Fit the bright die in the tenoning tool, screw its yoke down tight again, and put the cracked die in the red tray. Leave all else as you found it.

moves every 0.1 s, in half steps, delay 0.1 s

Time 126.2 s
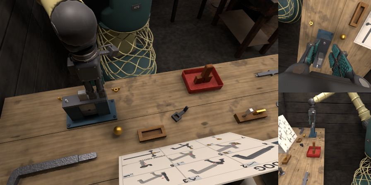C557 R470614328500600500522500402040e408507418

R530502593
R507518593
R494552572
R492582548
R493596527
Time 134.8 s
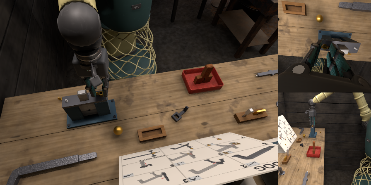C557 R469615328499600500401499487026e447498430

R500500500499382499500
R500504500499382499500
R500508500500382500500
R499524501500380500500
R500534503500388500500
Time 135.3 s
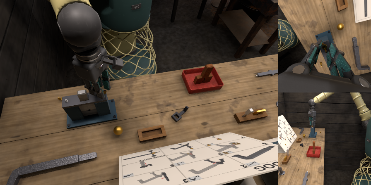C557 R469616328500600500469500405026e419503422

R500524503500430500500
R500508500500476500474
hold
hold
R501498501
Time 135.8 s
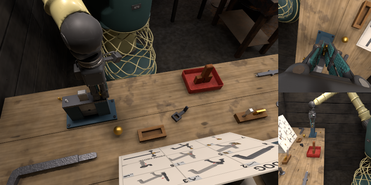C557 R469621328500600500523500403013e407509416

R501498501500510500500
R501498501500552500500
R501498501500594500500
R501498501501616501500
R501498501501620501500
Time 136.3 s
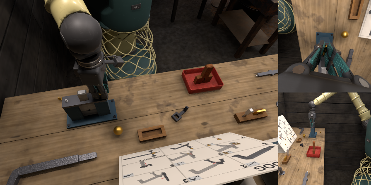C557 R469621328501600500476500403012e420503420

R501498501501620501500
R501498501500620503500
R501498501500620503500
R501498501500618503500
R501498501500618503500
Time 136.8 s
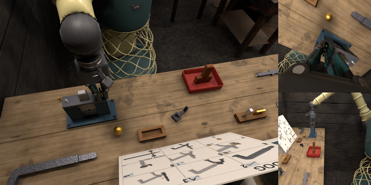C557 R469621328501600500402501481012e448499428

R501498501500620503500
R500498500501620501500
R500500500501618501500
R500498500500618503500
R500498500500610503500
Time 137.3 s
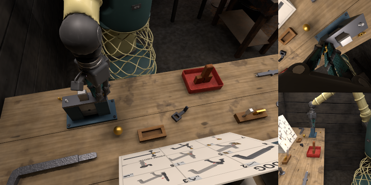C557 R469621328501600500440500580012e476505433

R501498501500570503500
R500498500499526501500
R500498500
hold
hold
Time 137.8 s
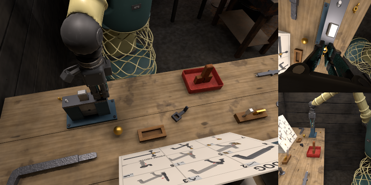C557 R469621328500600500479500598012e484508434

hold
R501498501500498500515
R501498501500498500514
hold
R500500500
R500490500500474500500
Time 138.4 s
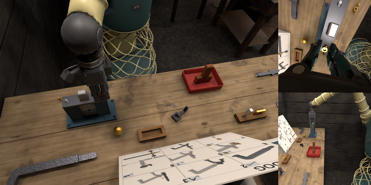C557 R469621328500600500478500597027e484507434

R500474500500426500500
R497468500500392500500
R497478500500382500500
R500490500500382500500
R503496500500382500500
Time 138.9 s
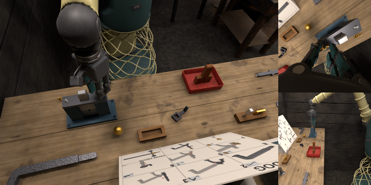C557 R469615328500600500414500551026e467501433

R501498501500380500500
R499500501500380500500
R499500501501382499500
R501500501501382499500
R500502500500380500500
